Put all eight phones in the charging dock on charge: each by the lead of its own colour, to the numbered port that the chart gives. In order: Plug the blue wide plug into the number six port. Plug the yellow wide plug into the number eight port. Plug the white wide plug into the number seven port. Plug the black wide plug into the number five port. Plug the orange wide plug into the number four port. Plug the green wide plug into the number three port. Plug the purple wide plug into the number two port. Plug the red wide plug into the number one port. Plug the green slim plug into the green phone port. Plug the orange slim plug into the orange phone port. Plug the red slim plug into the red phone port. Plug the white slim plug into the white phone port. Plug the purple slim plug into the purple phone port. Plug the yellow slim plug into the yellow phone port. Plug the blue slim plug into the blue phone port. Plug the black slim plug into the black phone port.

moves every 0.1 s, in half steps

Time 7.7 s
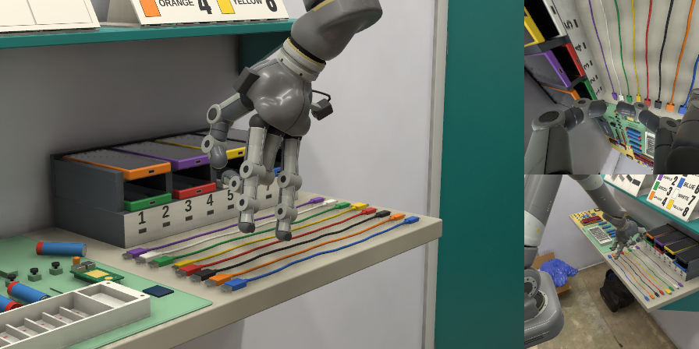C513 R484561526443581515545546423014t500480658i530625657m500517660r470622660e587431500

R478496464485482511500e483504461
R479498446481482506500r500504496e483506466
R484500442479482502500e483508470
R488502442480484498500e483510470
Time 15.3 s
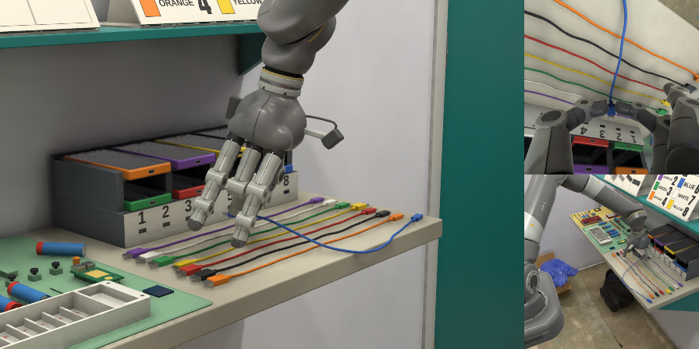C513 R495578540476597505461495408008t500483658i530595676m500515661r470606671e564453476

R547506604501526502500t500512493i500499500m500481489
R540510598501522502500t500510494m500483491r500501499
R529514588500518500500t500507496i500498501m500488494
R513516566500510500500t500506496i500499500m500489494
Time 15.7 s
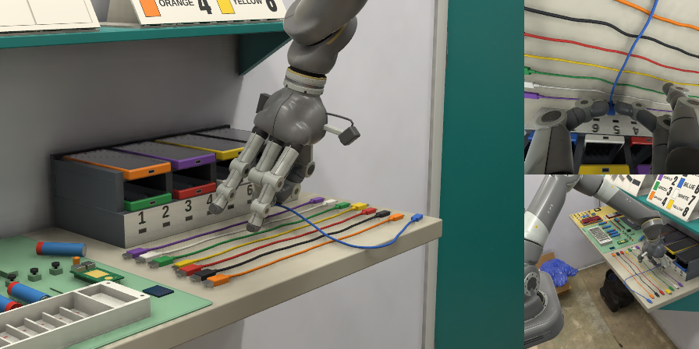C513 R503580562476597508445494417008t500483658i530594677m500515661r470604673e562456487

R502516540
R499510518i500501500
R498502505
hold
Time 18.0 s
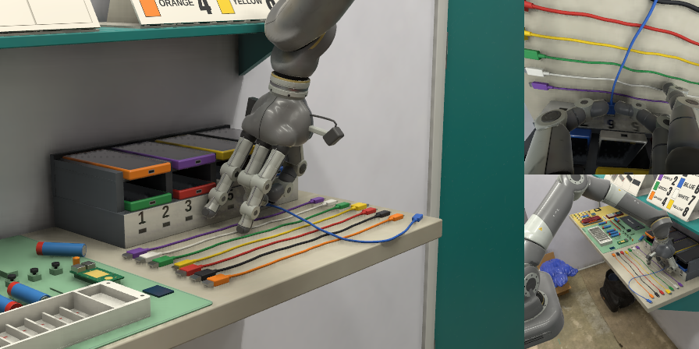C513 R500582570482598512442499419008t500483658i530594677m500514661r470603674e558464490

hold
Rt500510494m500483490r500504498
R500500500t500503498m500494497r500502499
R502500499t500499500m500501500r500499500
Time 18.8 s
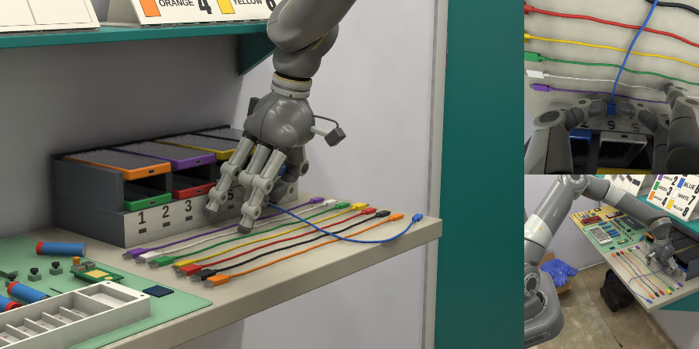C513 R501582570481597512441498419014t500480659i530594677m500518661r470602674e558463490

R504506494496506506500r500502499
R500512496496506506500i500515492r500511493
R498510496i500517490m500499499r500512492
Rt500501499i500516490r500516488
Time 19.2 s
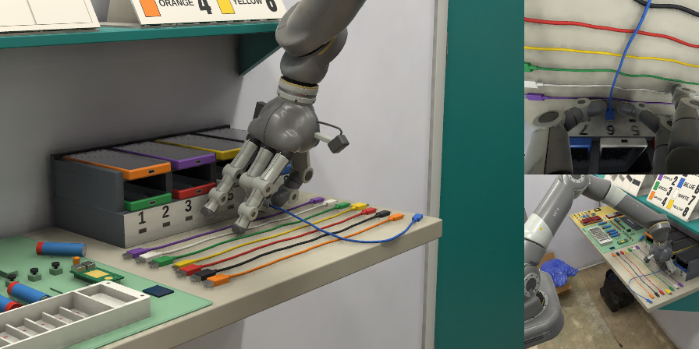C513 R501584568477597510438494421016t500479658i530607670m500519661r470610669e559462491

Ri500515489
Ri500511491r500506495
Rt500504500i500508493m500495500r500508493
Rt500505500r500507494
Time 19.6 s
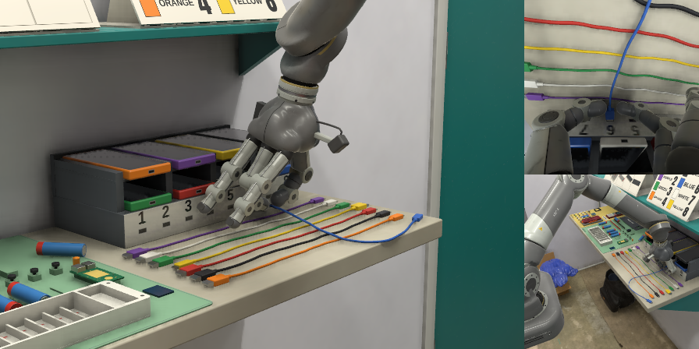C513 R501584568477597510439494421013t500481658i530622659m500517660r470619662e559462491

Rm500495500
Rt500504500m500495500
Rt500503500m500495500
Rt500504500m500495500
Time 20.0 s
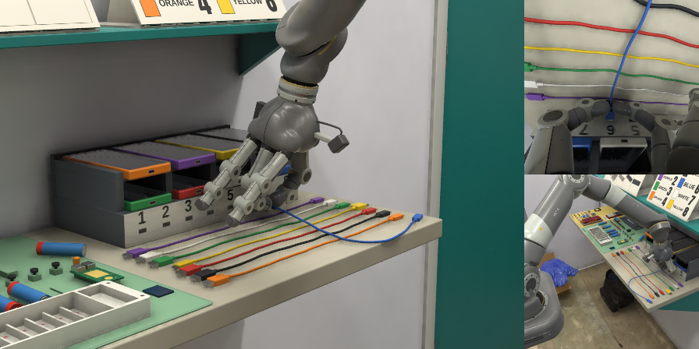C513 R501584568477597510439494421002t500485658i530624657m500511660r470624657e559462491

Rt500504500m500496500
R496500502t500501500m500495500
R493498505t500501499i500499502m500497498r500499501
R491498508i500496504m500496498r500497502
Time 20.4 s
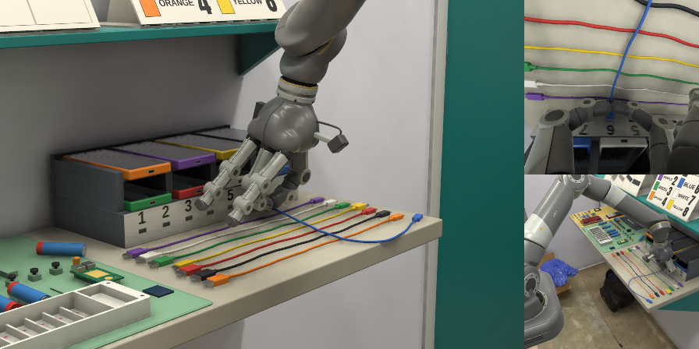C513 R501584569478597510438494421000t500487659i530624657m500508661r470625657e559462491

R488496512t500502499i500495505m500497498r500496503
R486496513i500494505r500497503
R486498513i500498502r500495504
R486498513
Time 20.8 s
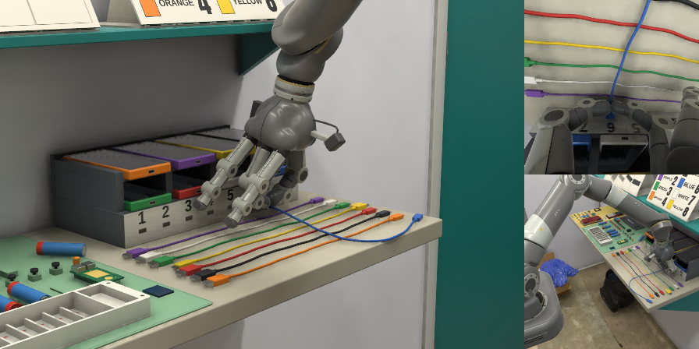C513 R500583569478597509439494421000t500487658i530619662m500508661r470621660e558463492

R484498513i500499500
Ri500500499r500498501
R486498513i500499500
R492498508i500498502
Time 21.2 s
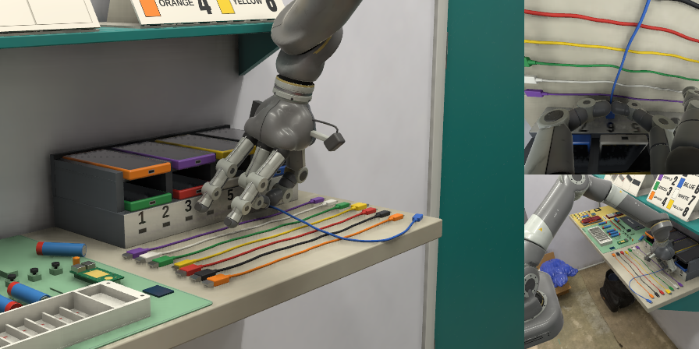C513 R500583569478597509438494421000t500487658i530618662m500508661r470615664e558463492

R497500503
R499500503
hold
hold
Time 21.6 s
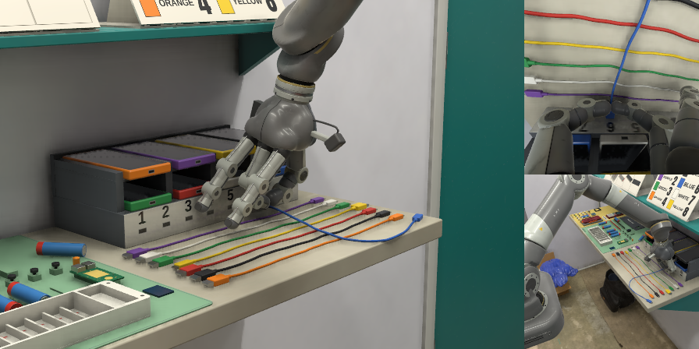C513 R500583569477597510438493422000t500487658i530616665m500508661r470615664e558463492

R499500503t500501499i500501499m500497498r500501500
R501500502t500498500i500504496m500502499r500504497
R502498499t500495500i500508493m500507499r500507494
R507492495t500493500i500508493m500509499r500508494
R516478487t500495500m500507500
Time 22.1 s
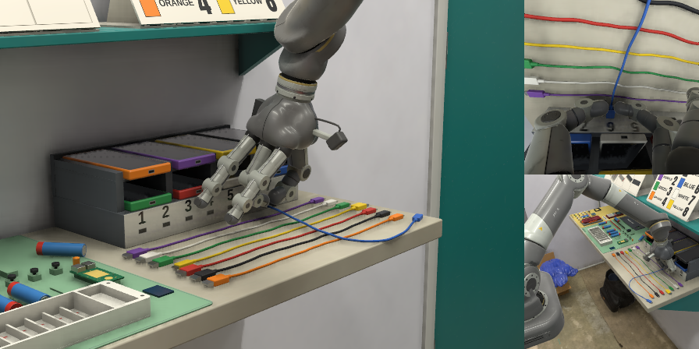C513 R501582569477597510438494421010t500482658i530623658m500515660r470623658e559462491

R527462477500496500500
R539450475498486496500
R550446479498472490500
R548458499495452483500
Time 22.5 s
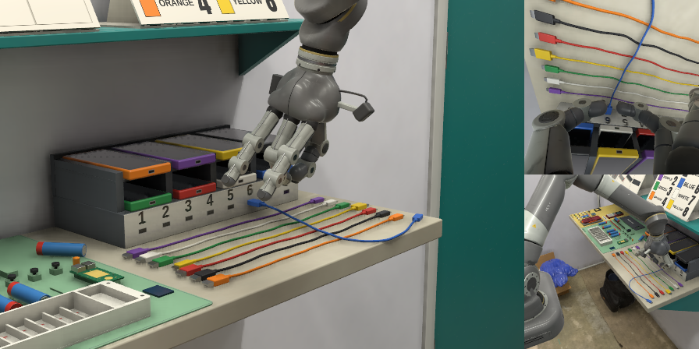C513 R510571564480598506452495412013t500481658i530624657m500517660r470625657e565451487

R543476519494436476500
R539490529496430476500
R540494527496430476500
R543502525501430476500
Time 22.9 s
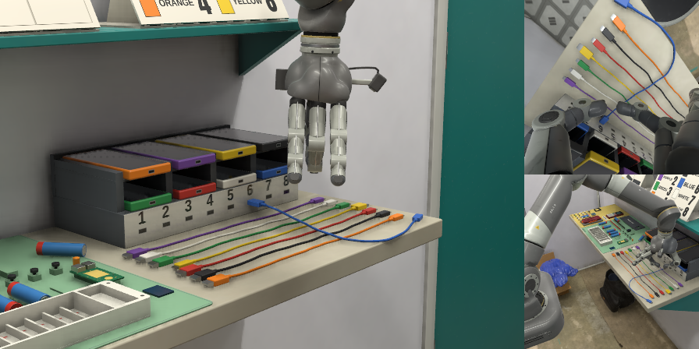C513 R520569569498600497503497400013t500481658i530624657m500517660r470625657e566452496

R543512525503432477500
R541520524506434478500
R543524525508436479500
R542526521509440481500
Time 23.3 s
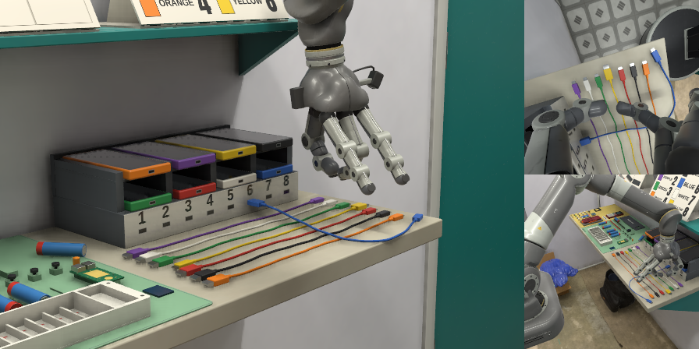C513 R530573575514599505552497415013t500481658i530624657m500517660r470625657e563456497

R537528519508446483500
R528524514508460488500
R519516509508474492500
R511506504505488496500
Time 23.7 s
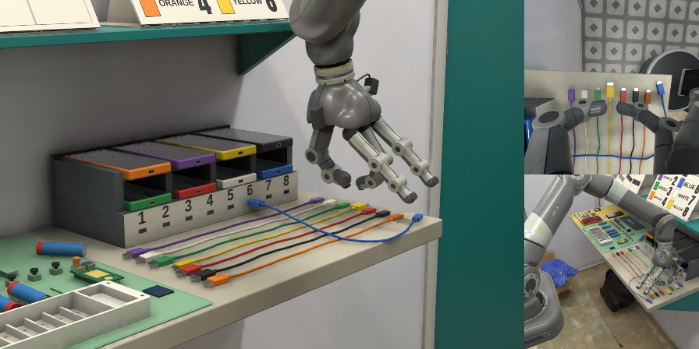C513 R535578578520597515573495432013t500481658i530624657m500517660r470625657e561458494

hold
R500500500500500500500
hold
R500500500
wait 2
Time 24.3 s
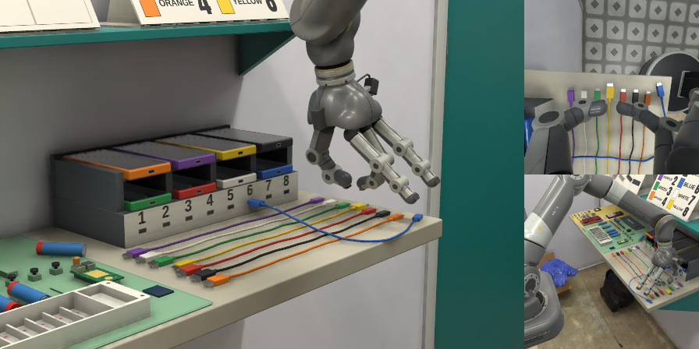C513 R535578578520597515574495433013t500481658i530624657m500517660r470625657e561458494

R492518492501498497500
R487536486503498497500
R488540488503498497500
R496534495
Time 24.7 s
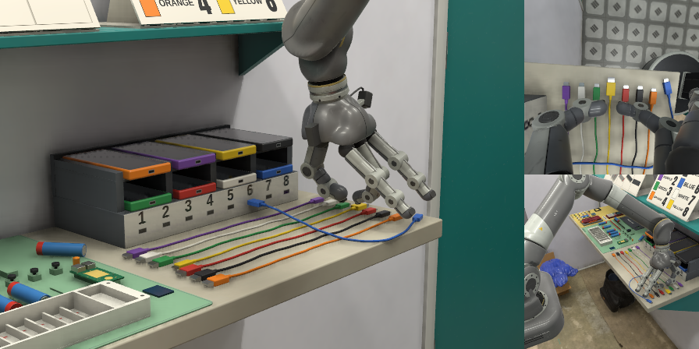C513 R533584576522596517574495433013t500481658i530624657m500517660r470625657e558463492

R504520505
R508506509
R511504510
R511504510
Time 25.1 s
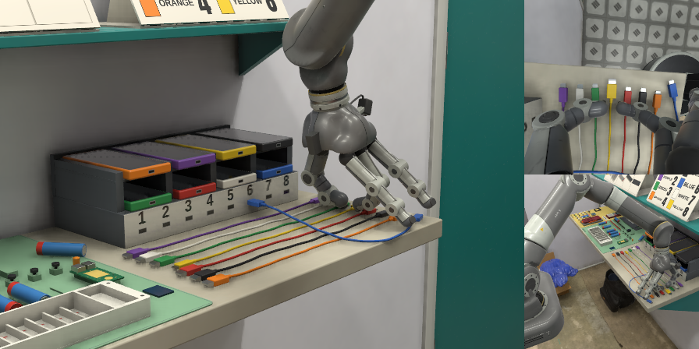C513 R534586577521596517575495434012t500482657i530624657m500517659r470625657e558464493

R510504509t500498502
Rm500501501
Rt500497502
Rt500497502
Rt500497503
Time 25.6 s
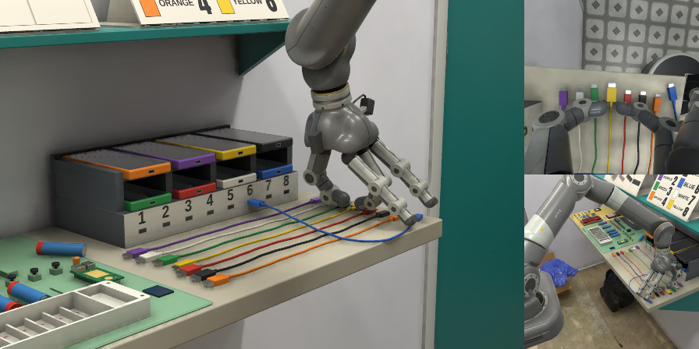C513 R535586578521596517575495434012t500481657i530624657m500517659r470625657e558464494

Rm500502502
Rt500497503
Rt500498502m500501501
Rt500501500i500497503m500498499r500497503
R503506503i500496503r500495504
Ri500495504
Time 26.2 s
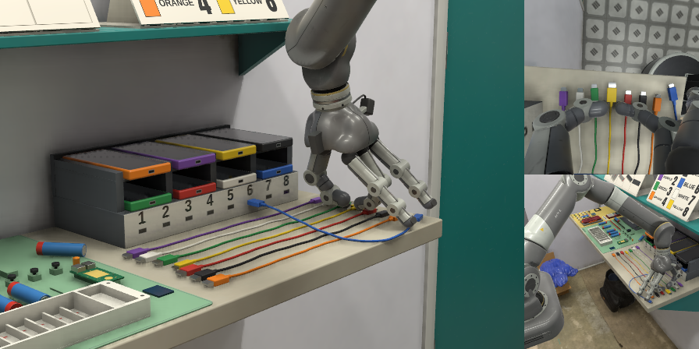C513 R535586578521596517575495434010t500482657i530622659m500516659r470623659e558464494

Ri500495504r500497503
Rr500494505
Ri500497503
Rr500496503
Ri500498502
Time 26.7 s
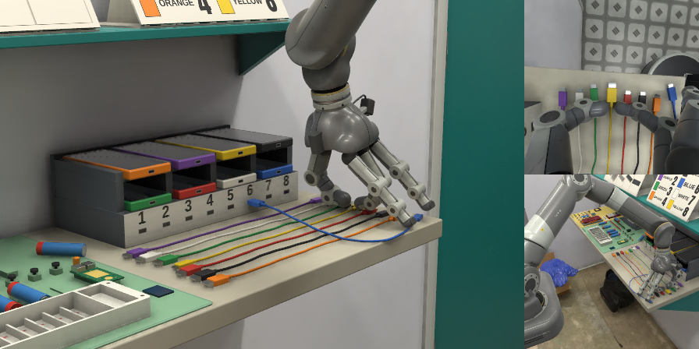C513 R535586578522596517575495434009t500483656i530617663m500515659r470621660e558464494

Rt500500501r500496503
Rr500495504
Rm500498500r500494504
R503504503t500501500i500498501r500492506
Ri500497502m500497499
Ri500496503r500492506
Ri500494504
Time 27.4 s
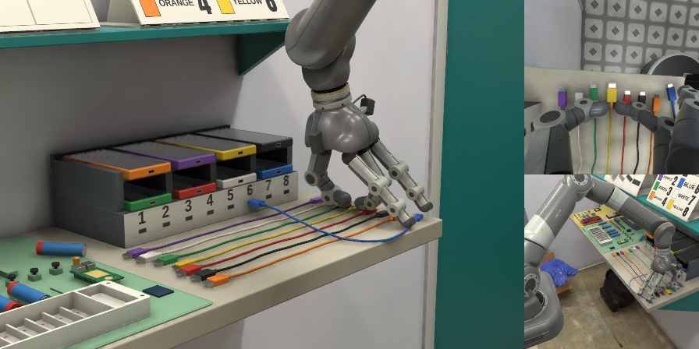C513 R535586578522596516575494434009t500483657i530612667m500515659r470619662e558464494

Ri500495503
hold
R503500503i500497502
R503492503
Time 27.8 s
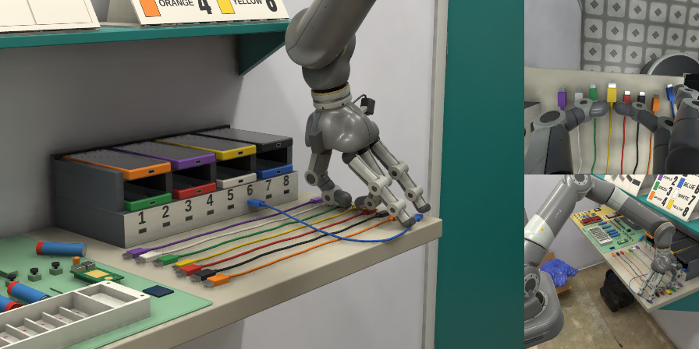C513 R535586578522596516574494433009t500482657i530607670m500515659r470617663e558464494

R502480504t500502500i500498501r500492506
R501474502m500497499r500492505
R500482500r500493504
Rr500495503
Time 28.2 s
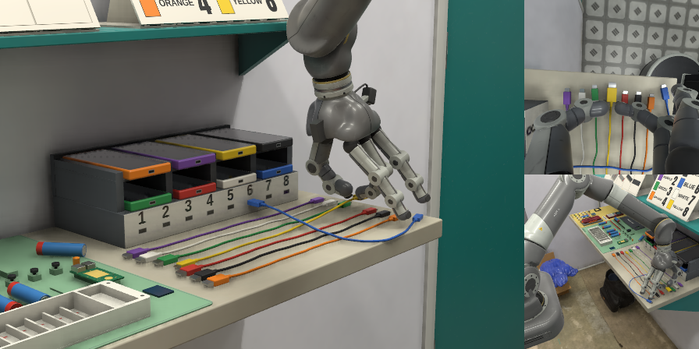C513 R536582578522596517574495433009t500483658i530605671m500515660r470607670e559462493

hold
Ri500502499m500498499r500501500
R503498503i500504498m500497499r500503498
R515498515t500504498i500501499m500494497r500501500
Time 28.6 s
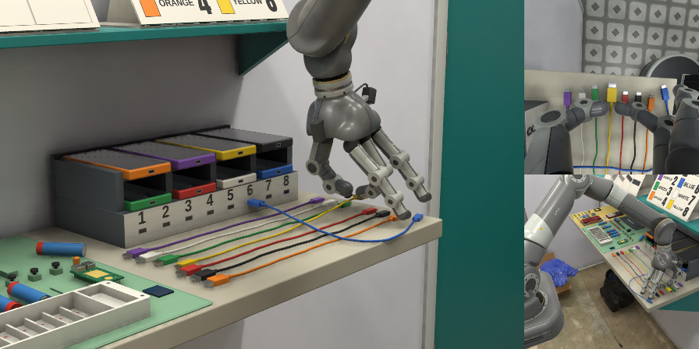C513 R536582579522596517575495434009t500483658i530608669m500515660r470608670e559462493

R529496531t500506497i500496502m500491495r500495502
R544494546i500493504r500493504
R552492556i500492505r500493504
R545492550i500492504r500493504
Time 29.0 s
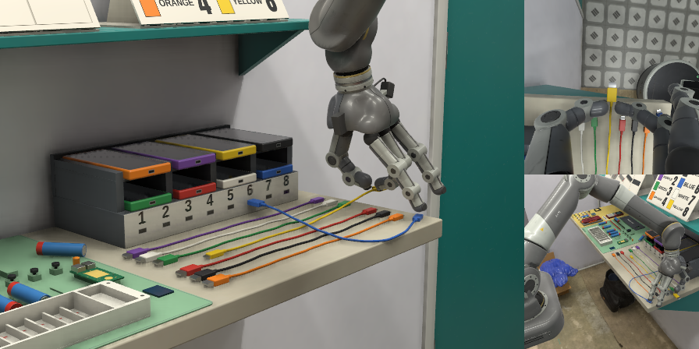C513 R546580589522596516575495434008t500483658i530600674m500515660r470601674e561460500

R533494536
R518496516
R507498506i500498501r500498501
Rr500498501
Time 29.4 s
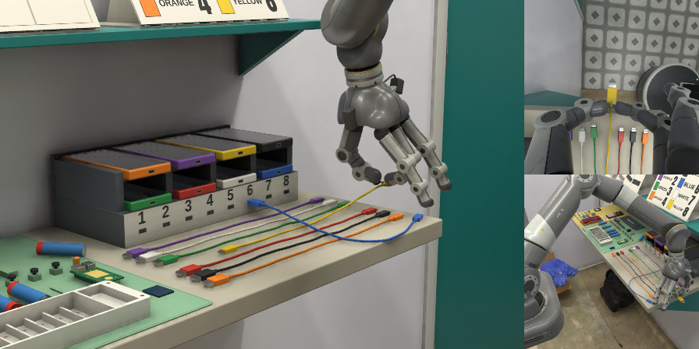C513 R549580593521596516575495434008t500483658i530596676m500515660r470597676e562460503

hold
hold
hold
R492498497500486500500
R485498496500470500500e508484494
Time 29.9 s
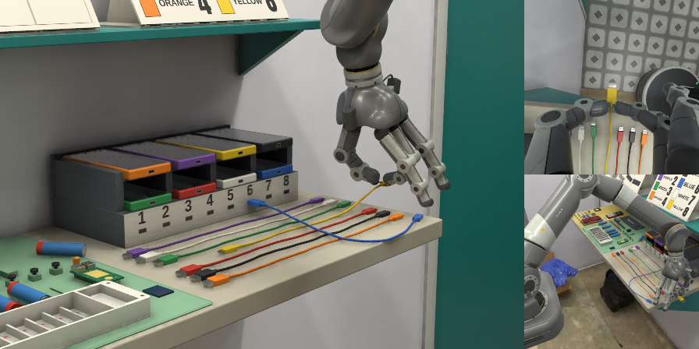C513 R548580593520596518579495440008t500483658i530595676m500515660r470595676e562459503

R477494492500454500500t500507497m500490495e517472493
R471492488500438500500t500508496m500488494
R467492488501430502500t500509495m500486492
R464492487501426502500t500510494m500484491
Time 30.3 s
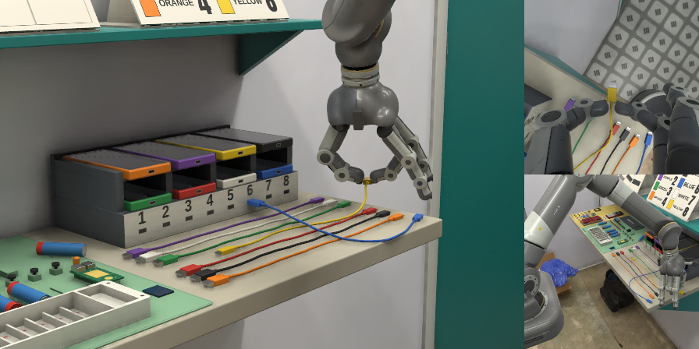C513 R541578590509596525599495484008t500483658i530595676m500515660r470595676e567453502

R464492487499424503500t500511493m500482489
R461494484498424501500t500513492m500480488
R457498481498424501500
R453504477499424503500m500479488
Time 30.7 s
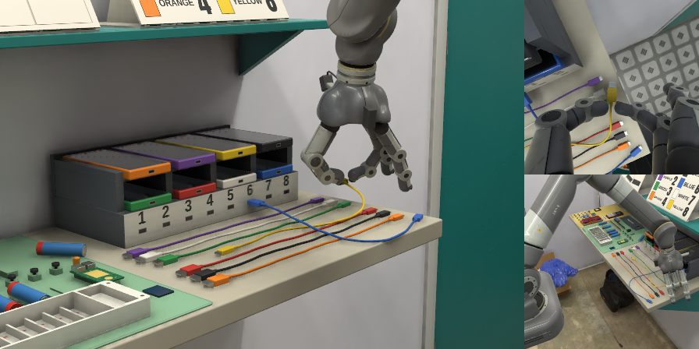C513 R531578586493597525590495542008t500483658i530595676m500514660r470595676e574445506

R447510477499430503500e521492534
R441514480498438501500e501510522
R447520488498460501500e482522510
R462520497499484503500e476524499
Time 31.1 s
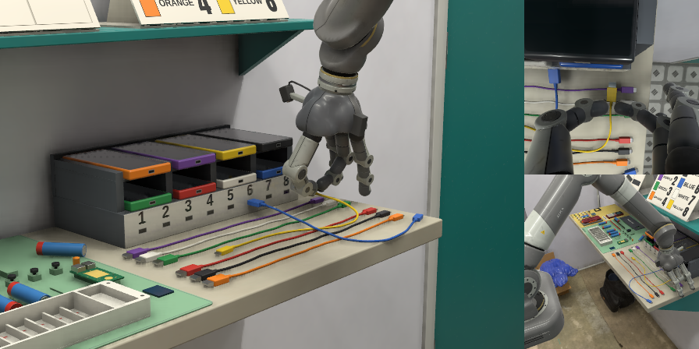C513 R519581583484597520568496573008t500483659i530595676m500514660r470595676e575447511

R480512500e484516498
R491504499t500512492i500499500m500482489r500499500e496506500
R500500500500500500500t500509494i500498501m500487493r500498500e501500502
Rt500507496m500491496
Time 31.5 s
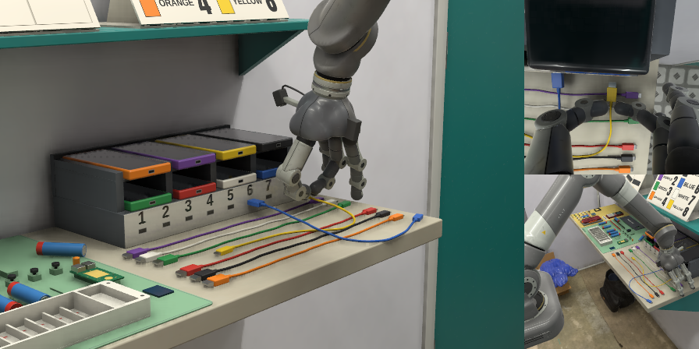C513 R517582583484597520567496574008t500483659i530594677m500514660r470593677e572449511

hold
Ri500501500m500491495r500501500
hold
hold
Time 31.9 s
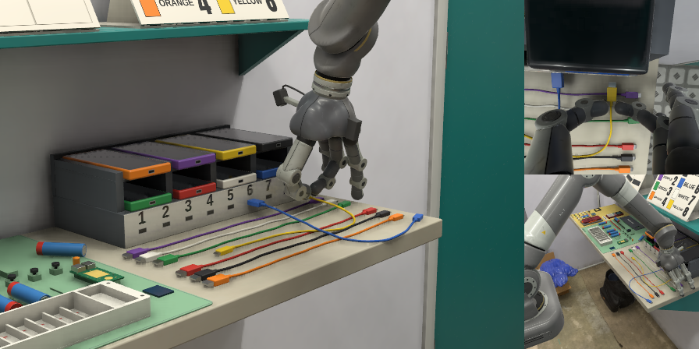C513 R518582583484597520567496574008t500483658i530594677m500515661r470594676e573449511

R497498503499500503500
R492498508499498503500
R492498508499498503500
R494500507
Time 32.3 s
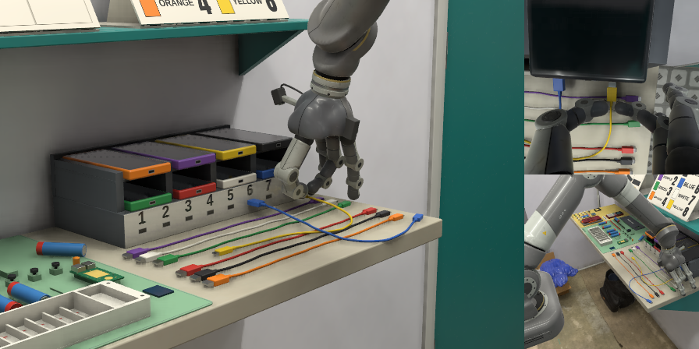C513 R516582584482597519567498575008t500483658i530595677m500515661r470594677e573449512

R496498506
R495500504
R493500505
R493498505
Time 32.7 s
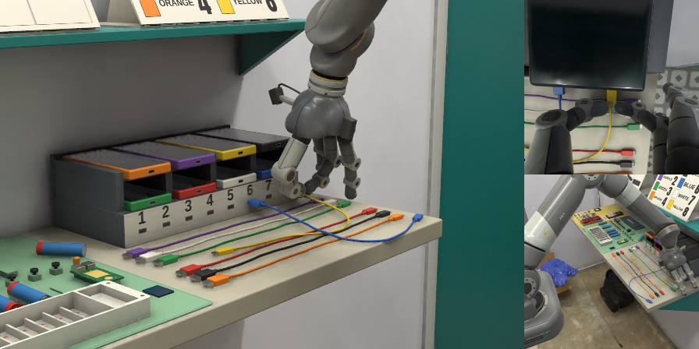C513 R515582585482597519567498575008t500483658i530595677m500515661r470594677e573450513

R494498507t500507496i500500499m500489494
R492500508t500508495m500487492
Rt500510494m500485491
Rt500511494m500483490
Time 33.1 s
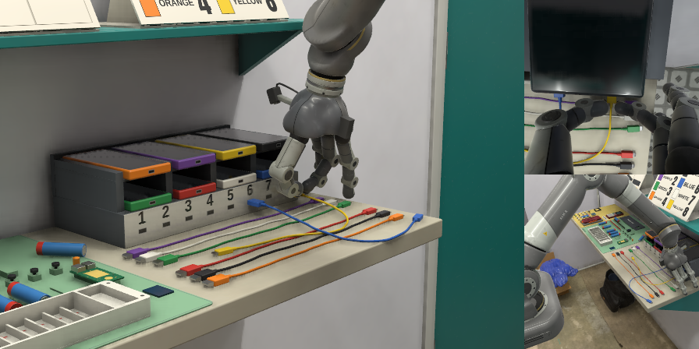C513 R514582586482597519567498575008t500483658i530594676m500515661r470594677e572450513

Rt500512492m500481488
Rt500513492m500479487
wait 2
R500500500t500507496m500489494
R502500499t500500499m500499500
Rt500498500m500501500
R501500497t500497500m500503500
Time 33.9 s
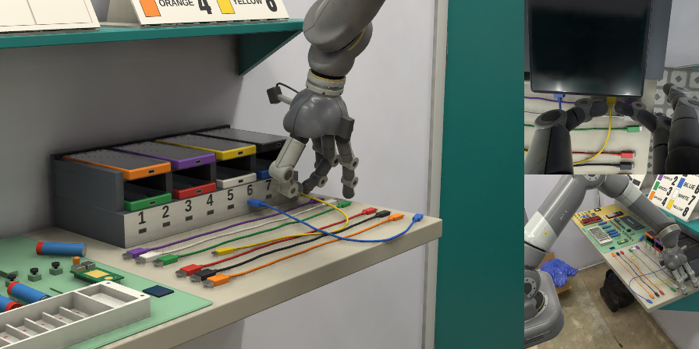C513 R514582586482596519567498575009t500483658i530594676m500515661r470594677e572450513

R506500493501500497500t500496500m500504500
R509500492502502495500t500498500i500514493m500503500r500515492
R506506493504502494500i500520489r500520489
R503510497504502494500r500519488
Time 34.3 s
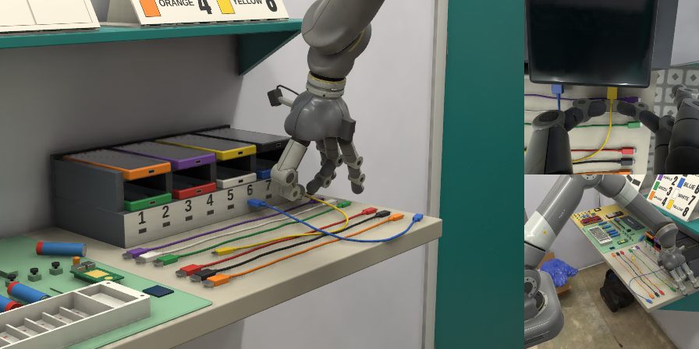C513 R516583584485597521567494574015t500480658i530609668m500518661r470610668e571451511

R500508500i500515490r500515489
Ri500512491r500511491
R500500500r500508494
Ri500504497r500505496
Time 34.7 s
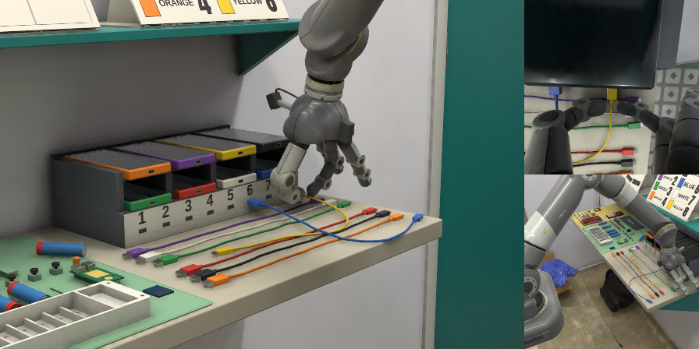C513 R516584584486597522568493573015t500480658i530622660m500518661r470624658e570452510

Rt500504500m500495500
Rt500505500m500494500
Rt500505500
Rt500504500i500501499m500494500
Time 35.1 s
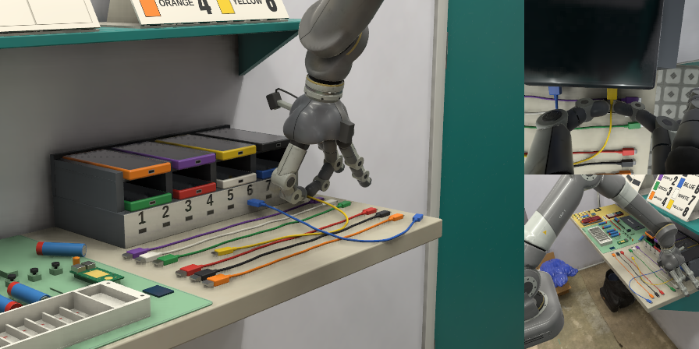C513 R516584584486597522568493573006t500484658i530624657m500513661r470623659e570452510

Rt500504500m500494500
Rt500504500
Rt500504499m500497499
R497498503t500505499m500499499
